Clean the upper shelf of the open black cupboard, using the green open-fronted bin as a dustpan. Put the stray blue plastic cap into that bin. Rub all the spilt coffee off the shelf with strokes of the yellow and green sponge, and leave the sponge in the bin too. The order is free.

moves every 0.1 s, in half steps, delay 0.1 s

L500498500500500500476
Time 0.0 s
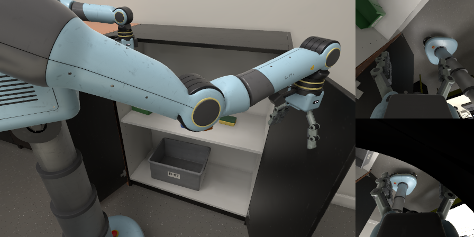C532 R581592376500600500539500408104e509550346 L444585499500600501539501408104e365520507

R494510513 L506484497498500498500
R487528534 L513462494496500499500
R478546556 L523434492493498495500
R470556571 L533414491489498492500
R468552568 L537402488486498490500
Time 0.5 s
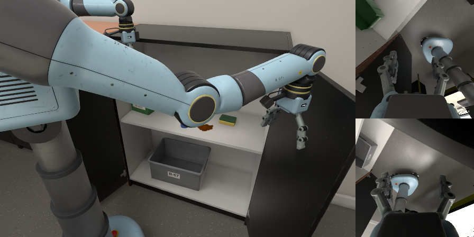C532 R578600385500600500539500408104e507550350 L448575498503600497540496408080e367518508

R472542553 L538398486486498486500
R483524533 L538398484487498484500
R492508513 L540398484489498481500
R498500502 L544400481489498477500
L546400481488498475500
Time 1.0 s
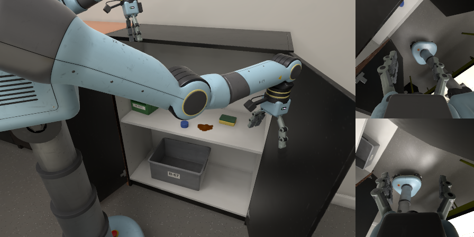C532 R573607395500600499539499408104e504549356 L458548494517598486540480411080e374522510

L549402478488498474500
L555406476490498471500
L562420470491496469500
L568438468495496468500
L566468468500498474500
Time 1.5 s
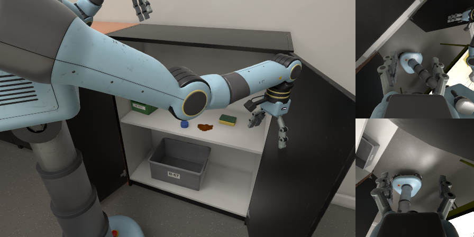C532 R573607395500600500539500408104e503550356 L472525488541589479535463414080e392530510

L562502470503498479500
L553542478508496485500
L544576483515496490500
L535594489518496495500
L525604492518496501500
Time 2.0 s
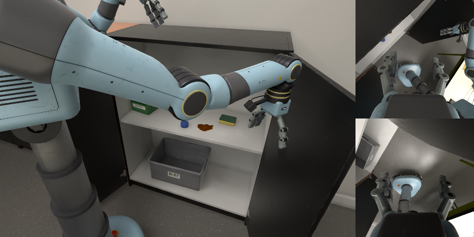C532 R573607395500600500539500408104e503550356 L486533482554583486532465412080e407545502

L516608500519496503500
L509608503519496505500
L503608508521496507500
L500610510522496509500
L498608512522496509500
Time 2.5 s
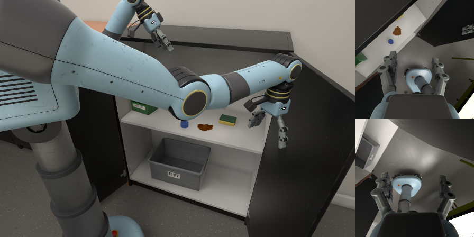C532 R573607395500600500539500408104e503550356 L490562482550586502535482408080e406567485

L496604515522494511500
L494588513520494509500
L493564509515496508500
L495536507511498504500
L496516503
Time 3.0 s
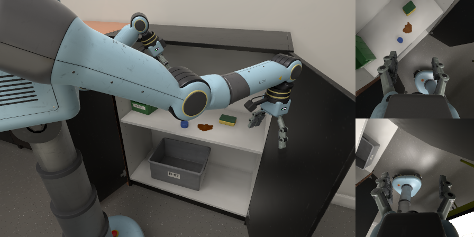C532 R573607394500600500539500408104e503550356 L489584486543588518539499408080e402582464

hold
hold
hold
R500502500 L500500500
R500508500e500508500 L500506500e502508502
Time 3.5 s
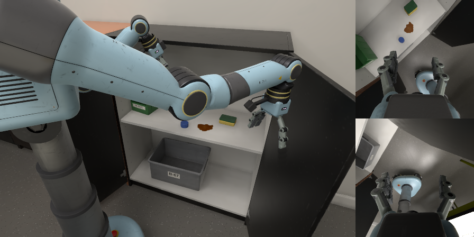C532 R573607394500600500539500408104e503550356 L489585486543588519539500408080e402582463

R500514498e500518500 L500514500e500516502
R498522498e500528500 L500524500e500524502
R500528500e500534500 L500528500e500530502
R498538500e500542500 L500536498e500538502
R500542500e500546500 L500542498e498542502
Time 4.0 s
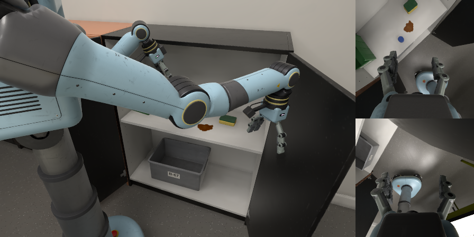C532 R573613394500600500539500408104e503555356 L489591486543588519539500408080e402587463

R500548500e500548500 L500550500e496544501
R500552500e500548500 L498552500e496544499
R498550500e500548500 L498548500e496544501
R498544498e500548500 L500542498e500542502
R500540498e500546500 L500540498e501542504
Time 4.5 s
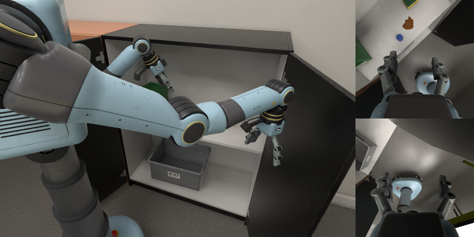C532 R573626395500600500539500408104e503567356 L489604486543588519539500408080e401598463

R500542500e500546500 L500542498e501542504
R500542500e500548502 L498544500e499542504
R498540500e500548502 L498540500e501542506
R498542498e500548500 L500540500e501542504
R500542500e500546500 L500540500e501540504
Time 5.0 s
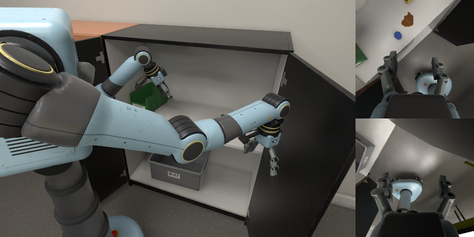C532 R573638394500600500539500408104e503580356 L489615486543588519539500408080e400610463

R500540500e502546502 L500540500e501540506
R500538500e500548502 L498540500e501540506
R498542498e500550500 L498544498e501542504
R500542498e500550502 L500542498498500500500e501542504
R500542500e502548502 L500540500e503540506
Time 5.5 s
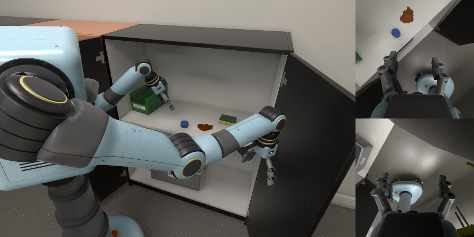C532 R573649394500600500539500408104e503593357 L489627486543588519539500408080e400621464

R500540500e502548502 L500538500500500500500e501540506
R498538500e502548502 L498540500e501542504
R498538498e502548502 L500538500e501542506
R500540500e502548502 L500538500e501540506
R500544500500500500500e502548502 L500542500e499542504
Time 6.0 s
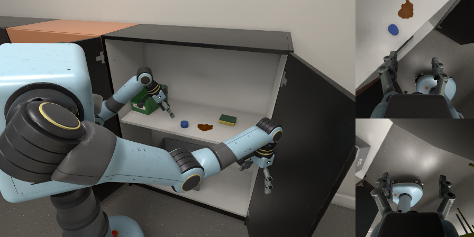C532 R573660394500600500539500408104e503607357 L489637486543588518539500408080e400631466

R500542500e502548502 L498542500e499542504
R500538500e502550502 L498540498e501540506
R500538500e500550502 L500538498e501542508
R498542498e500552502 L500542500e501542508
R498542498e500552502 L500542500e499540508
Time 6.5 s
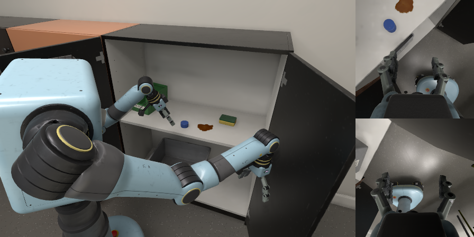C532 R573672394500600500539500408104e503623357 L489649486543589518539500408080e400644467

R500540500e502550502 L498540500e499540508
R500540500e503550504 L498540500e499540508
R500542500e503550504 L500542500e499542508
R500542500e502552502 L500542500e499542506
R500540500e503552504 L500540500e499540508
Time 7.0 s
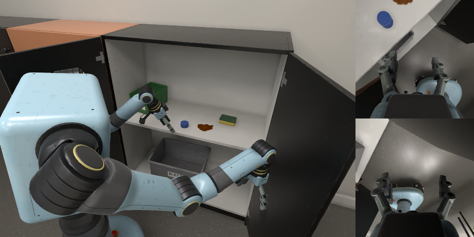C532 R573682394500600500539500408104e503634358 L489659486543589518539500408080e399653469

R500538500e501552504 L500540500e500540510
R498538500e503552504 L500538500e500540512
R500534500e503552504 L500534500e502538514
R500528500e503548504 L498528500e505536518
R500520500e503536504 L498520500e502526514
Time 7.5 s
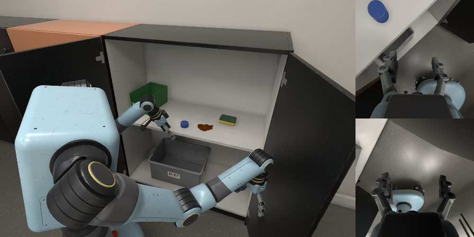C532 R573692394500600500539500408104e503648359 L489669486543588518540500408080e399664472

R500512500e502520502 L500512500e501514506
R500502500e500506500 Le500506500
Re500502500
hold
hold
